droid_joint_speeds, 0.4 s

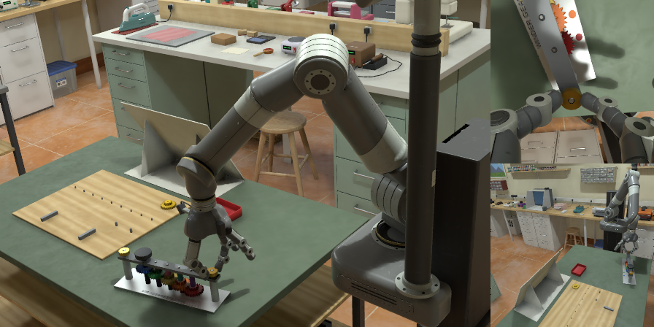R joints -71 26 -41 118 10 52 98, 437 267 109, 0 -1 -100, -12 -99 1, 21, tips 0 -24 175, 30 102 173, 0 20 177, -30 102 173. Torso joints 781. Base. Camera -591 1182 1042, 63 -65 -43, -74 -66 -8

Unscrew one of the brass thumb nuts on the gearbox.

[0.44, -0.12, 0.53, -0.01, -0.32, -0.07, -1.75, 0.96, 0.000, 0.000, 0.000, 0.000, -0.009, 0.003, 0.000, 0.000, 0.000, 0.000, -0.004, 0.002, 0.000, 0.000, 0.000, 0.000]
